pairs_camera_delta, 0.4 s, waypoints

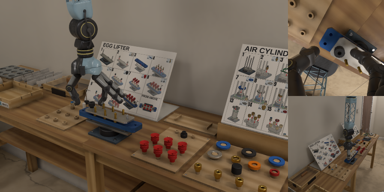R -212 16 1280, 2 93 35, 100 1 -8, 69, tips 0 -49 176, 30 125 157, 0 43 178, -30 125 157. Base. Camera 1381, -1 -93 -36

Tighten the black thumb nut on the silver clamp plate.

position x=+9 y=+5 z=+0 rotation rx=+0.0 ry=+0.1 rz=+0.8 grip=-17 thumb thumb_x=+0 thumb_y=+10 thumb_z=+0 index index_x=+0 index_y=+0 index_z=+0 middle middle_x=+0 middle_y=-8 middle_z=+0 ring ring_x=+0 ring_y=+0 ring_z=+0 | base forward=+0 left=+0 turn_left=-0.1
